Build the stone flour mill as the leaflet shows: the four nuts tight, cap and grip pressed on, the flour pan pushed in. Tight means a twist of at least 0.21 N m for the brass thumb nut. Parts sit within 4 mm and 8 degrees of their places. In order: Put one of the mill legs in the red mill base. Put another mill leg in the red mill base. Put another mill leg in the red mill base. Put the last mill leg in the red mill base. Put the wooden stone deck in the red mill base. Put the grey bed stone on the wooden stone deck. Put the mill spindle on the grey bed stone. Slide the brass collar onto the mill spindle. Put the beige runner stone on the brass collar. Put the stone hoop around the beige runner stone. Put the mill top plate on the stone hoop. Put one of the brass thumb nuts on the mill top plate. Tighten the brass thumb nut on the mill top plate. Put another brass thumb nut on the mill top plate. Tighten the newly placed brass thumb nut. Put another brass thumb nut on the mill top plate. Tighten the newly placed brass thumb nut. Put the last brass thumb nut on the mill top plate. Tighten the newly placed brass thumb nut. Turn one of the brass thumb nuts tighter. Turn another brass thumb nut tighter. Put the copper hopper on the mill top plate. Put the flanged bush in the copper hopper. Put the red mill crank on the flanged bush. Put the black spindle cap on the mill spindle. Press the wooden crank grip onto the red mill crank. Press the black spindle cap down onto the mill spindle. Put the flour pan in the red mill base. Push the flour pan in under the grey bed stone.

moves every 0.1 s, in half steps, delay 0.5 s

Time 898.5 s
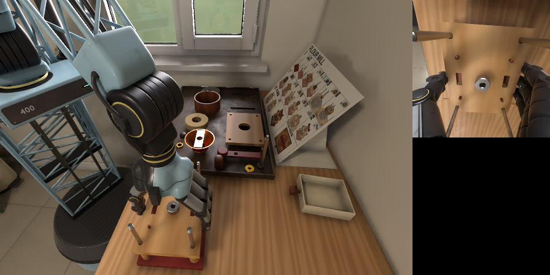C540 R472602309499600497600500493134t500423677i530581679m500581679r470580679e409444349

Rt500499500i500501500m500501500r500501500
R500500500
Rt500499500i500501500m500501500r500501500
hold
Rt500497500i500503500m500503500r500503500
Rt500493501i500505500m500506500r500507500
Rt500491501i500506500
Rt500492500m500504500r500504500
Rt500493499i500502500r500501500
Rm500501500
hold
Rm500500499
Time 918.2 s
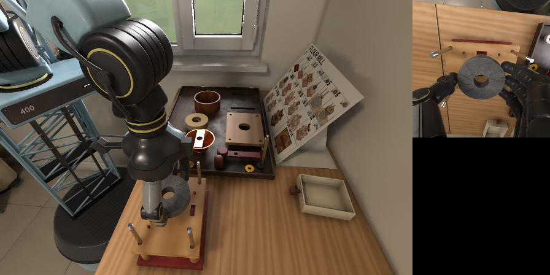C540 R472587309500600499507501600089t500443676i530546678m500556678r470548678e390441338

R500498497
R502500496
R501502494
R502502496
R502502499
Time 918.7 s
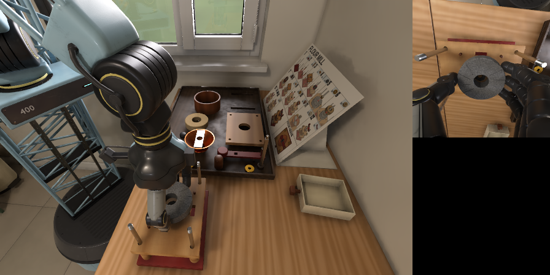C540 R472592310500600500507500600089t500443676i530546678m500556678r470548678e393443336

hold
R500502500
R500502500
R500502500
R500502500
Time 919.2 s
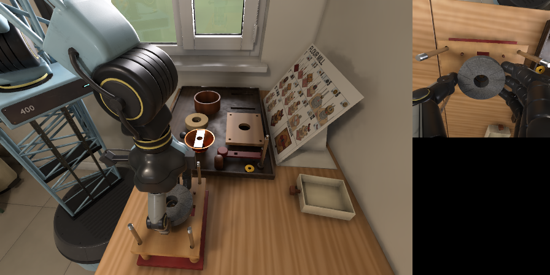C540 R473593309500600500507500600089t500443676i530546678m500556678r470548678e393444335

R499504498
R499504498
R500502500
R500502500
R500504500
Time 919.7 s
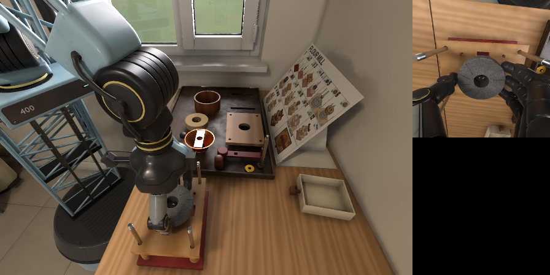C540 R473594309500600500507500600089t500444676i530546678m500556678r470548678e394444335

hold
R499502498
R500502500
R500504500
R500504500
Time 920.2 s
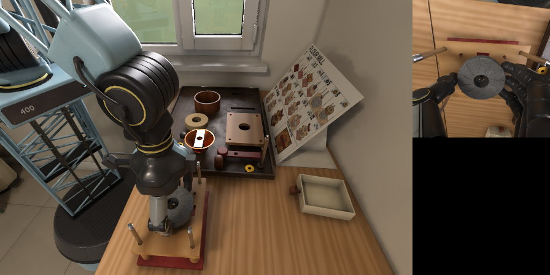C540 R473595309500600500507500600089t500444676i530546678m500556678r470548678e394445335

R499504498
R499502498
R500504500
hold
R500498500
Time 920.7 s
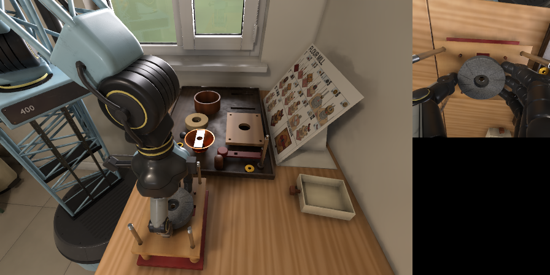C540 R473596309500600500507500600089t500444676i530546678m500556678r470548678e395446334

hold
R500498500
hold
hold
hold
